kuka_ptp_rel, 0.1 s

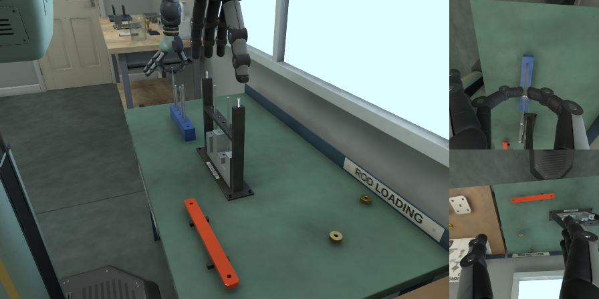R joints 160 62 -144 126 -84 29 51, 395 -364 441, 0 0 -100, 0 100 0, 126, tips 0 -75 145, 23 74 147, 0 74 147, -23 74 147. L joints 105 62 -127 99 -68 6 -55, 472 420 194, -7 0 -100, 100 0 -7, 3, tips 0 13 129, 23 -101 131, 0 -8 131, -23 -99 132. Torso joints 855. Base. Camera 213 -847 570, 31 81 -49, 93 -36 -1

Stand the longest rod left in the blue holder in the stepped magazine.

L: PTP_REL {A1 0.08, A2 0.04, A3 0.02, A4 0.02, A5 -0.09, A6 0.02, A7 -0.02}
L: GRIP(0.0)
L: SET_thumb({thumb_x 0.0, thumb_y -2.7, thumb_z -2.0})
L: SET_index({index_x 0.0, index_y 2.1, index_z 1.4})
L: SET_middle({middle_x 0.0, middle_y 3.6, middle_z -3.5})
L: SET_ring({ring_x 0.0, ring_y 2.8, ring_z 2.5})
